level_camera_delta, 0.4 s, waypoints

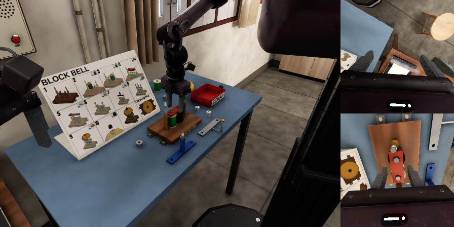R 20 461 741, 0 100 0, 76 0 -65, 47. L -219 225 205, 0 100 0, -29 0 -96, 110. Base. Camera 1382, 0 56 83, 100 0 0

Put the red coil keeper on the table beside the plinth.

R500510499500500500500 L500500500500500500500 B500500500
